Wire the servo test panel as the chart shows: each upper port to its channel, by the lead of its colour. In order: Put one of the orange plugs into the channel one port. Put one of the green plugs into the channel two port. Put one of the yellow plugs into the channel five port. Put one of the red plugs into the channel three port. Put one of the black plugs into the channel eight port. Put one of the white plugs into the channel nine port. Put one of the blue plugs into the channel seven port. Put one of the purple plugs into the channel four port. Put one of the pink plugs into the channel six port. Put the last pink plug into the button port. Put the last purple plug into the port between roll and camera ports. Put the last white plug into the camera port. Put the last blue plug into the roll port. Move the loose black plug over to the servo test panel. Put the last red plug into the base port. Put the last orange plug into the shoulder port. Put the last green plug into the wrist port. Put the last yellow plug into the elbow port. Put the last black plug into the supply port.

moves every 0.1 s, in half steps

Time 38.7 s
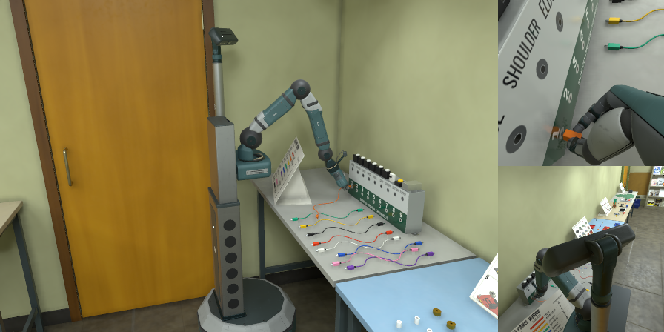C517 R628689753550562560512563424000t515537623i516558624m507546562e562558743

R514498509t507532484i506469482
R515496511t507533483i507467481
hold
R516500507
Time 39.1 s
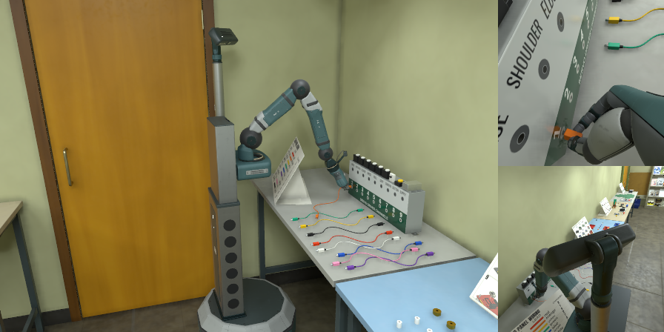C517 R628689753550562560511564424000t514538623i516558624m507546562e562558743

R517502504
R518502501499500498500
R518502501
R515502505
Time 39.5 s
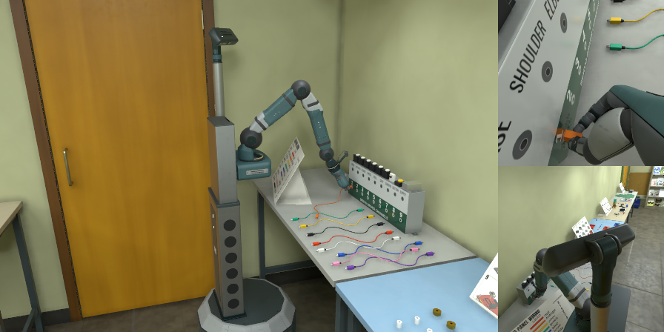C517 R629689753550563560511564424000t513538623i516558624m507546562e563558743

hold
R510498504
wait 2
R505500502t506519492i504480491
R503500501t500502499i500498499
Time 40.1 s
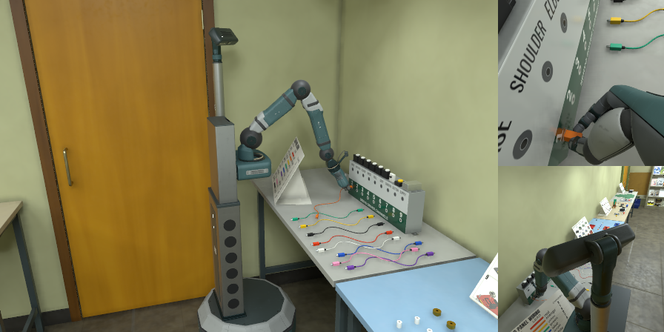C517 R629689753550562560511564424000t514538623i517558624m507546562e562558743

Rt500498500i499502500
Rt498496500i495504500
R503500501t500491500i498507500m500499502
Rt502489501i499508500m500497504
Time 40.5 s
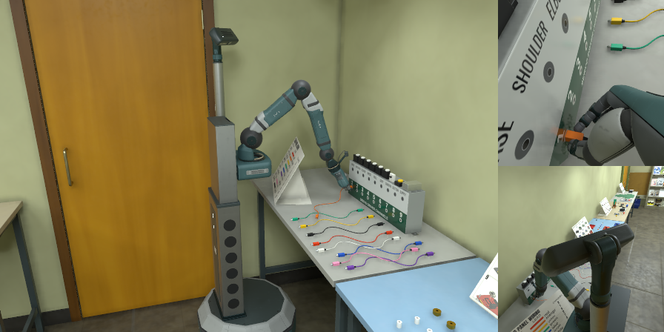C517 R629689753551562560512564424005t513534623i516563625m507545563e563558743

Rt502492501i499505500m500499505
R497498497t502491502i500506501m500499509
R483490485500504500500t501494501m500500506
R471476471499506498500m500500505
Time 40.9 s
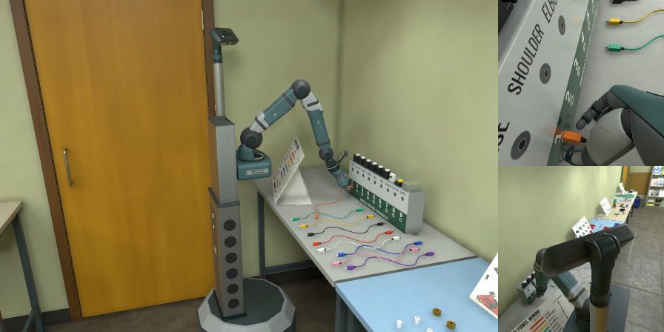C517 R628688751551562559511564424019t515523624i515571625m507543571e561557743

R468462448493500494500i500502500
R474456429486494491500m500500502
R489458414477486486500
R503468406469480482500
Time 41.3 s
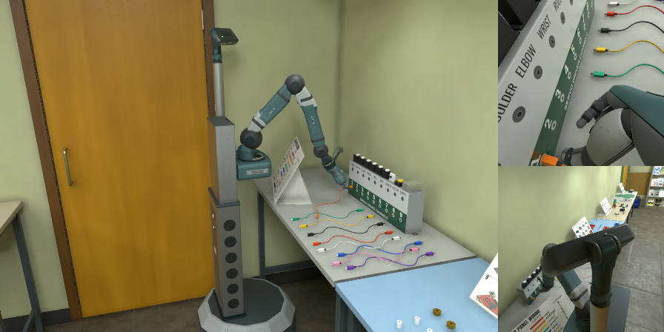C517 R623680737554564555519554418022t515521624i515573625m507543573e554550736

R510484401463478483500
R514502400459478484500
R513522402457478485500
R511540409459482488500
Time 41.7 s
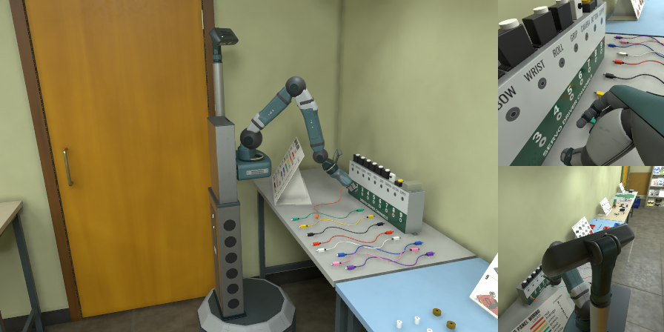C517 R625680716553572544539525411022t515521624i515573625m507543574e556554726

R509554430467486492500
R505560453476490494500
R502550473486496497500
R499536487
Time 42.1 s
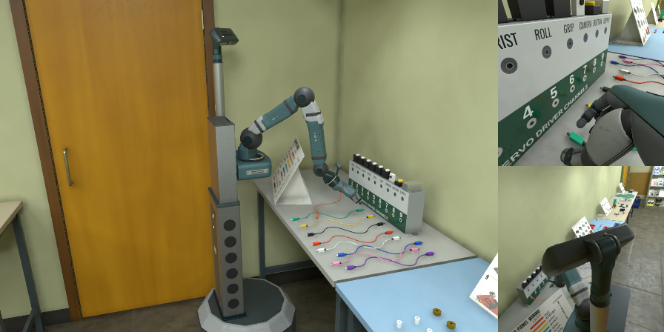C517 R627691705553578534547507412022t515521624i515573625m507543574e564565718

R498518494
hold
R500500500
R500500500500500500500
R502502499t500505500i500495500
